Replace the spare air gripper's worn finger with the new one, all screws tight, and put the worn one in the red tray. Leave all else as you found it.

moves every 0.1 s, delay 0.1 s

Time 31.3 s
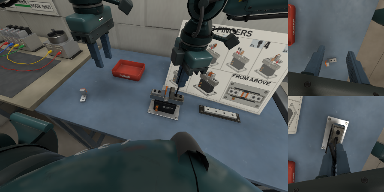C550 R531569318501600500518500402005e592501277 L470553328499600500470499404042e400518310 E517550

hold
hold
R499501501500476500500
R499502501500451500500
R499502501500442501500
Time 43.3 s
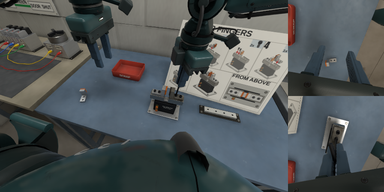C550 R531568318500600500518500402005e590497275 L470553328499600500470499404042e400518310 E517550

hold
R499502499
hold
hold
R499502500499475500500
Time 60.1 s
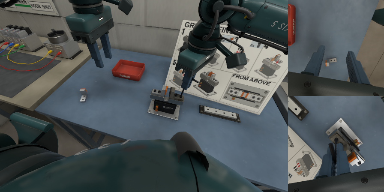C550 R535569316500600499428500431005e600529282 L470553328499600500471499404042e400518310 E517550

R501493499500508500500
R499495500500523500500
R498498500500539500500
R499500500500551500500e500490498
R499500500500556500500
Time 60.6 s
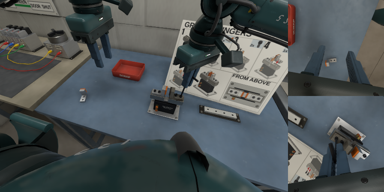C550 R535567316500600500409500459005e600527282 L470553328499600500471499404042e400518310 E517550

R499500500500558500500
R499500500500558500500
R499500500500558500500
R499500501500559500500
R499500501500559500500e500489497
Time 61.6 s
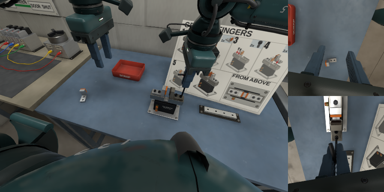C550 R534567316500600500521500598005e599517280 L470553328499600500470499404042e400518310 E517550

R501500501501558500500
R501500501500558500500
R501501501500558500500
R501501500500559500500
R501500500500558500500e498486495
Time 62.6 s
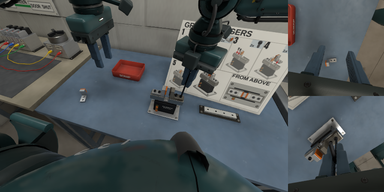C550 R535568317501600500565500424005e597505276 L470553328499600500470499404042e400518310 E517550

R500501499500534500500
R500502500
R500503501
R500503501500500500500
R500503500
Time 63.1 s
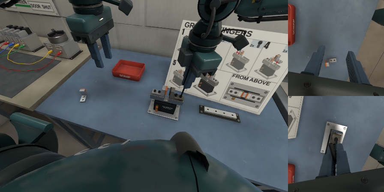C550 R535569317500600500518500402005e596501274 L470553328499600500471499404042e400518310 E517550

R500504500
hold
hold
R500502500500476500500
R499502500500451500500
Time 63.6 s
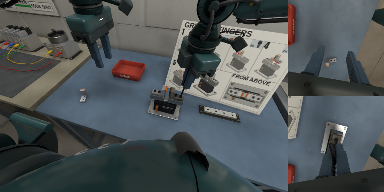C550 R535569317501600500522500402005e596502275 L470553328499600500470499404042e400518310 E517550

R499501500499441500500
R499501500499441500500
R499502500499440500500
R499502500499441500500
R498502499499441500500e502511504
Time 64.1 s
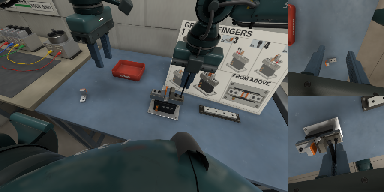C550 R534569318501600501597499475005e598509278 L470553328499600500471499404042e400518310 E517550

R498502499499441501500
R499502498499441500500
R499502498500441500500
R500501498499441500500
R500501498499440500500e502509502
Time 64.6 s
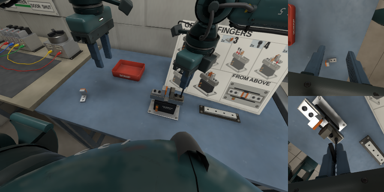C550 R533569317500600501566499576005e599515280 L470553328499600500470499404042e400518310 E517550

R500501498499441500500
R500501498499442500500
R501501499499441500500
R501501499500441500500
R501501499500442500500e501506501
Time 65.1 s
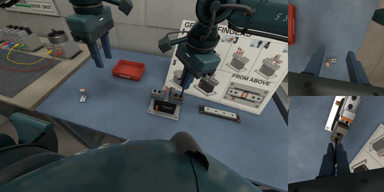C550 R533569316499600500460500592005e600520281 L470553328499600500471499404042e400518310 E517550

R501501499500442500500
R501502499500442500500
R501502499500442500500
R501502499500441500500
R501502500500441500500
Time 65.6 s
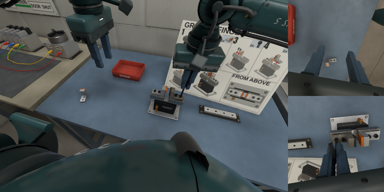C550 R534569316499600500400499505005e600525282 L470553328499600500470499404042e400518310 E517550

R501502500499442500500e500505501
R501501500499446499500
R500499500500469499500
R500496500500494500500
R500493500500504500500
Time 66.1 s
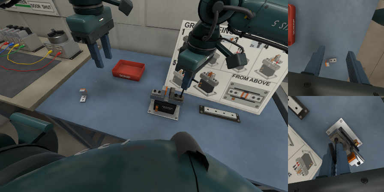C550 R535569316500600500428500430005e600527282 L470553328499600499470499404042e400518310 E517550

R500493500500508500500
R499497500500523500500
R499500500500539500500
R499500499500550500500
R499500499500556501500
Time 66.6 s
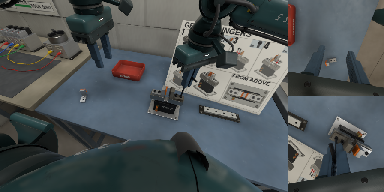C550 R535567316500600500405500469005e600526282 L470553328499600500471499404042e400518310 E517550

R499500500500558501500e501491497
R500500501500558500500
R499500501500558500500
R499500500500559500500
R499500501500559500500e499488497
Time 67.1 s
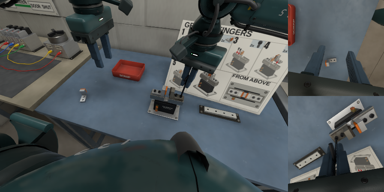C550 R534567316500600500429500570005e600521281 L470553328499600500471499404042e400518310 E517550

R499500502500559500500
R500500501500558500500
R500500501500558500500
R500500501500558500500
R500500501500558500500
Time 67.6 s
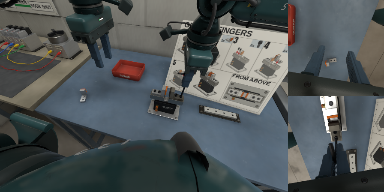C550 R533567317500600500532500595005e599516280 L470553328499600500470499404042e400518310 E517550

R501500501500558500500e498487496
R501500501501559500500
R501500500500558500500
R501500500500559500500
R500500500500558500500
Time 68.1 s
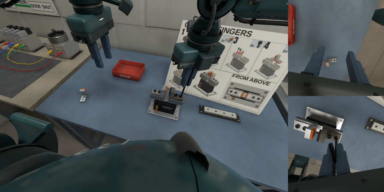C550 R534567317500600500599500513005e598510278 L470553328499600500470499404042e400518310 E517550

R501500500500558500500e496486495
R501500500500559500500
R501499499500558500500
R501500498500558500500
R501500499500555500500
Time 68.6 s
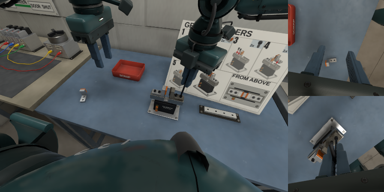C550 R535567317500600500556500417005e596503275 L470553328499600500471499404042e400518310 E517550

R501501500500534500500
R500502500
R500503500
R500504500500500500500
R500504500
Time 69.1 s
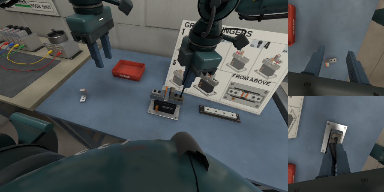C550 R535568317500600500518500402005e595500274 L470553328499600500471499404042e400518310 E517550

R500504499
hold
R499502499499500500500
hold
hold
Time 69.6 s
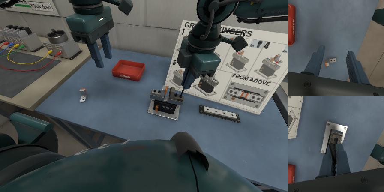C550 R535569317501600500517500402005e595500274 L470553328499600500470499404042e400518310 E517550

R499502500499475501500e502505502
R499502501499450501500
R499502500500442500500
R499502500500441500500
R499502500499441500500
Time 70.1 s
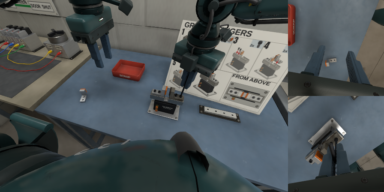C550 R535569317501600501576500435005e596504276 L470553328499600500470499404042e400518310 E517550

R499502500499440501500
R498502499499440501500e503512504
R498502499500441500500
R498502499500441500500
R499502499499440500500
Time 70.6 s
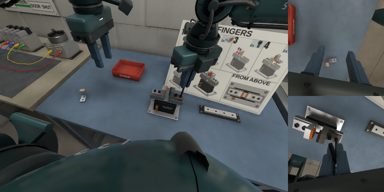C550 R534569317501600501592499540005e598510278 L470553328499600500471499404042e400518310 E517550

R500501498499441500500
R500501498499441500500
R500501498499441500500e502509502
R500501498499441500500
R500501498499441500500
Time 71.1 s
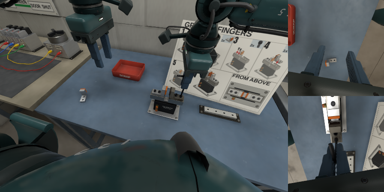C550 R533569317500600501505499600005e599517280 L470553328499600500470499404042e400518310 E517550

R500501499499441500500
R501501499500441500500
R501501499500441500500e502507501
R501501499499441500500
R501501500499441500500
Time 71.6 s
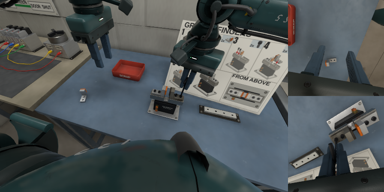C550 R534569316500600500412500548005e600522281 L470553328499600500470499404042e400518310 E517550

R501501500500441500500
R501501500500442500500
R501501500500442500500
R501501500500446500500e501504500
R501499500500469500500
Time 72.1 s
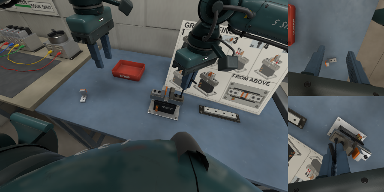C550 R535569316500600500418500443005e600527282 L470553328499600500470499404042e400518310 E517550

R500497500499494500500
R500494499499504500500
R500493499500508500500
R500496500500522500500
R499499500500539500500
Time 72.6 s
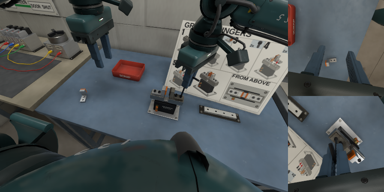C550 R535567316500600500421500439005e600526282 L470553328499600500471499404042e400518310 E517550

R499500500500550500500
R499499500500556500500
R499499500500558500500e500489497
R499500500500559500500
R499500501500558500500
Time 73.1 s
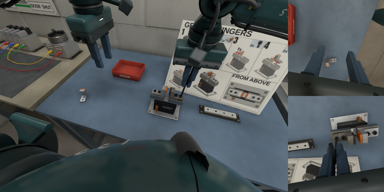C550 R534567316500600500406500533005e600522281 L470553328499600500471499404042e400518310 E517550

R499500501500558500500
R499500501500559500500
R499500501501559500500e499489497
R499500501501558500500
R500500501500558500500
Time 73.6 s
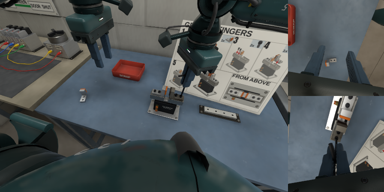C550 R533567316500600500488500599005e599517280 L470553328499600500470499404042e400518310 E517550

R500500502500558500500e498489497
R500500501500559500500
R501500501500559500500
R501500501500559500500e498487495
R501500501500558500500
